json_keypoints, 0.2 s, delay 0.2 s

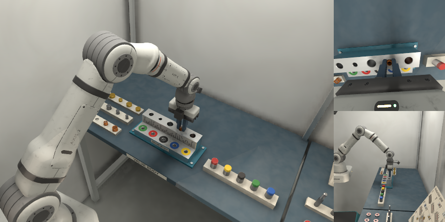R 606 -189 95, 0 0 -100, -15 -99 0, 14. Base. Camera -104 -415 850, 68 28 -67, 42 -90 5
{"arm": {"points": [605.8, -189.6, 215.1, 608.6, -172.9, 95.1, 603.5, -206.1, 95.1]}, "base": [0.0, 0.0, 0.000]}

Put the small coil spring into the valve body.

{"arm": {"points": [604.9, -189.8, 214.8, 608.6, -168.2, 94.8, 601.9, -211.1, 94.8]}, "base": [0.1, 0.0, 0.000]}
